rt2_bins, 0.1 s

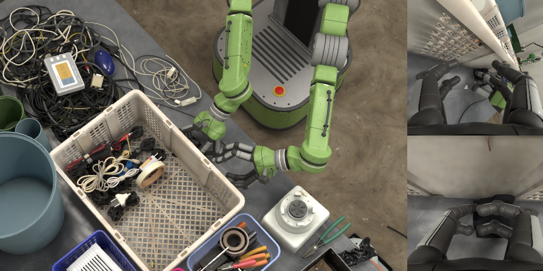R 678 240 19, 72 7 -69, 9 -100 0, 0, tips 0 0 147, 18 11 108, -18 11 108, -18 -11 108. L 650 357 91, 70 -61 -38, -13 -63 77, 60, tips 18 38 147, 18 -38 147, -18 -38 146, -18 38 146. Camera 1145 805 1795, -28 -30 -91, -75 66 1

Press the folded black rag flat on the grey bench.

0 128 128 127 128 128 128 255 128 128 128 128 128 128 128 128 128 128 128 128 128 128 128 128 128 128 134 128 128 128 128 128 128 128 128 128 128 128 128
